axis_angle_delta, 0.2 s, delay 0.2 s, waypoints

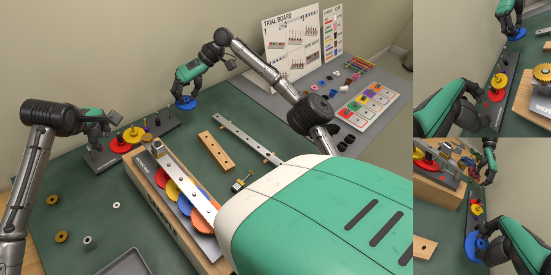R 690 -170 123, 2 4 -100, 30 95 5, 16, tips 14 33 124, 24 63 125, 7 65 125, -10 43 56, -22 42 51. L 666 128 130, 1 -1 -100, -83 56 -1, 32, tips 15 -23 124, 24 -70 126, 6 -70 125, -10 -40 66, -21 -39 59. Base. Camera 201 189 621, 48 -46 -75, -62 -78 8

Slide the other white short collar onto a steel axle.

right position: 0.5 2.6 1.3; rotation: -0.01 0.02 -1.00 10.0; gripper: 0.2; thumb: 0.2 0.8 -0.2; index: -0.1 -0.4 -0.1; middle: 0.0 -0.3 -0.1; ring: 0.1 -0.1 0.1; little: 0.1 -0.1 0.1
left position: -5.3 4.5 -0.3; rotation: -0.22 0.18 0.96 1.7; thumb: 0.0 0.1 0.0; index: 0.0 -0.1 0.0; middle: 0.0 0.1 0.0; ring: 0.0 0.0 0.0; little: 0.0 0.0 0.0
base: 0.0 0.0 0.0
